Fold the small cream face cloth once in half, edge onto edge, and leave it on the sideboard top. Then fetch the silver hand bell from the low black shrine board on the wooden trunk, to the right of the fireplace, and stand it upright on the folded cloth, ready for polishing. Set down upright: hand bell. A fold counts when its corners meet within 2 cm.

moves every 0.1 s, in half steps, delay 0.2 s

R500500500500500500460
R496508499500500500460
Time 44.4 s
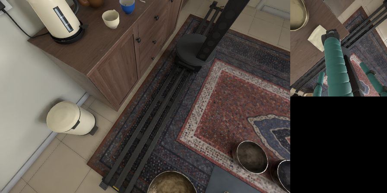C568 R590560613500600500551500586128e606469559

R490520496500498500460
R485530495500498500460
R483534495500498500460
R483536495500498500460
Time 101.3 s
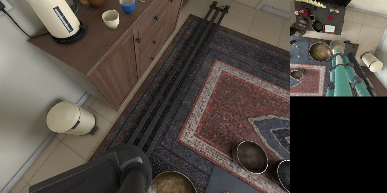C568 R454562080500600501407500464021e466506134

hold
hold
B499500499
B497503497
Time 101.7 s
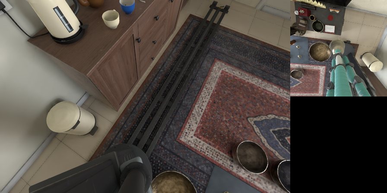C568 R454562080500600501407500464021e466506134

B495507493
B492512488
B488516483
B484519479
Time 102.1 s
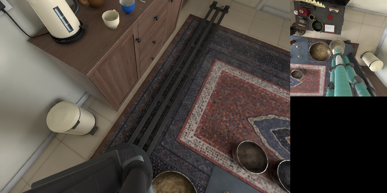C568 R453562082500600501406500466021e466506135

B481523475
B477527471
B473530468
B470533464
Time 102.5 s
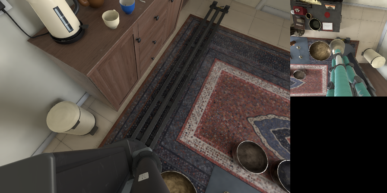C568 R451562093500600501404501472021e468506144

B466535461
B461537458
B458539456
B453540453
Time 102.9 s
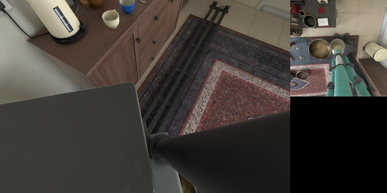C568 R448562113500600501401500483021e471506161

B449540451
B446540449
B442539447
B440537447
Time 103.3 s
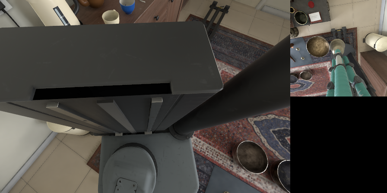C568 R446562142500600501400500498021e475506186

B438535447
B435534446
B434530447
B434527447
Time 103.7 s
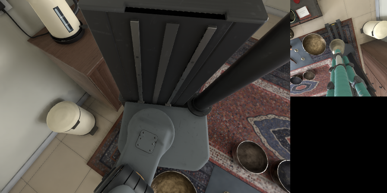C568 R445562178501600500401501515021e481506216

B435524448
B436520450
B437517451
B440514453
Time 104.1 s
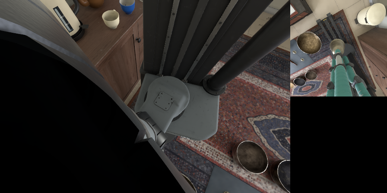C568 R446562217500600500405500530021e488506248

B443511455
B446508458
B451506461
B455504464
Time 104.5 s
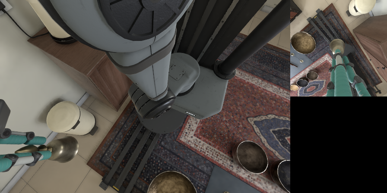C568 R448562252501600500410500544021e495506277

B459503468
B464502472
B470500475
B475499479
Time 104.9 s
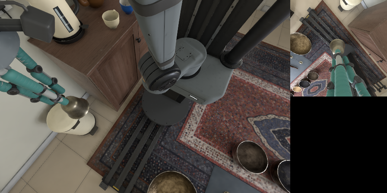C568 R450562279501600500415501553021e500506300

B480499484
B485500488
B491500492
B496499496
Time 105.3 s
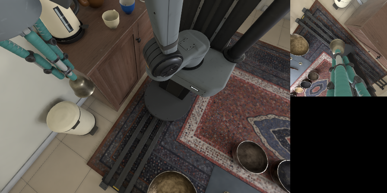C568 R452562294501600500418501558021e503506313

B497500498
B494500495
B488499490
B482499485
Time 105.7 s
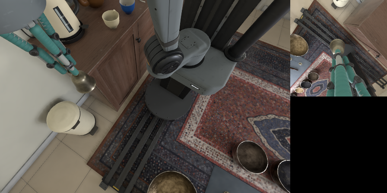C568 R452562297501600500419500559021e504506316

B477498480
B473497476
B468496473
B463495469
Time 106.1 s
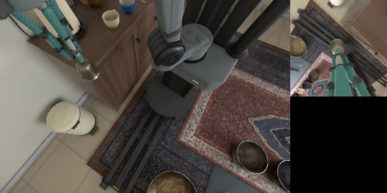C568 R454562309501600500422500563021e506506324

B458493465
B454491462
B450490459
B446487456
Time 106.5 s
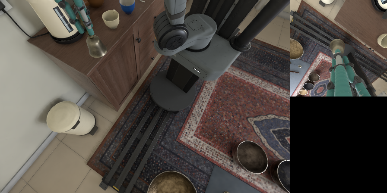C568 R457562335501600500429500570021e511506343

B442483454
B440481452
B439478450
B438475448
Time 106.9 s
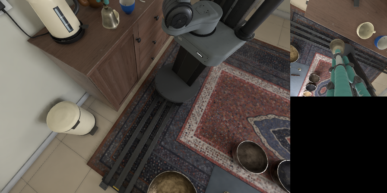C568 R466562373501600500439500580021e520506372

B436472447
B435468446
B436464445
B438462445
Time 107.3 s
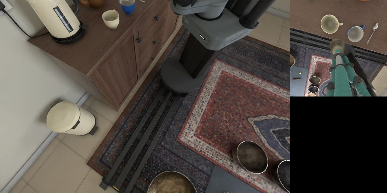C568 R478562417501600500453500588021e532506407

B440461447
B444459448
B447457448
B449456449
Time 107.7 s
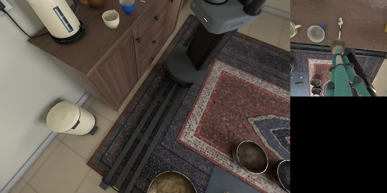C568 R495562464500600500468501595021e547506445

B452456451
B457457454
B462458456
B466459459
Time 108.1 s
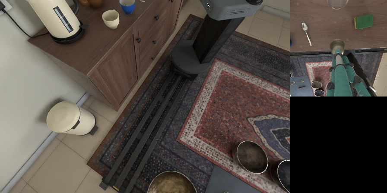C568 R514562508500600499483501599021e562506481

B470462462
B474466466
B478469469
B482472473
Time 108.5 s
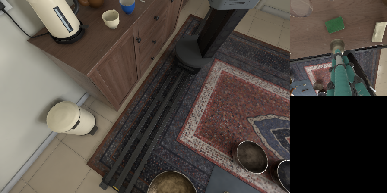C568 R529562541500600499496501600021e575506509

B485476477
B488480481
B491485485
B493489490
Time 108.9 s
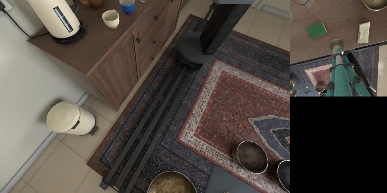C568 R540562562500600499504501600021e585506528

B497494494
hold
hold
hold
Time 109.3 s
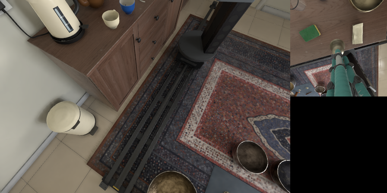C568 R544562569500600499506500600021e588506535

hold
hold
hold
hold
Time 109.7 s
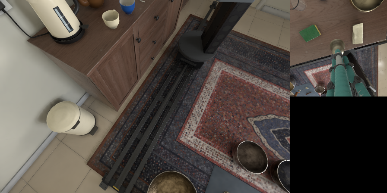C568 R544562568500600500506500600021e588506535

hold
hold
hold
hold
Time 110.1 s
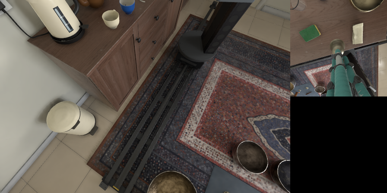C568 R544562568500600500506500600021e588506535

hold
hold
hold
hold
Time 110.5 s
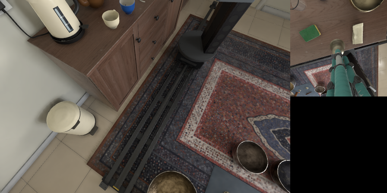C568 R544562568500600500506500600021e588506535

hold
hold
hold
hold
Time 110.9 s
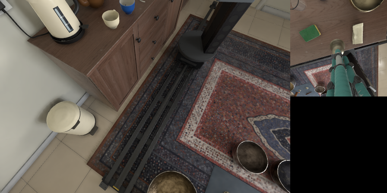C568 R544562568500600500506500600021e588506535

hold
hold
hold
hold
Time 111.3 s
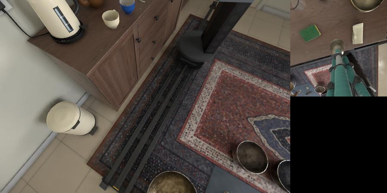C568 R544562568500600500506500600021e588506535

hold
hold
hold
hold
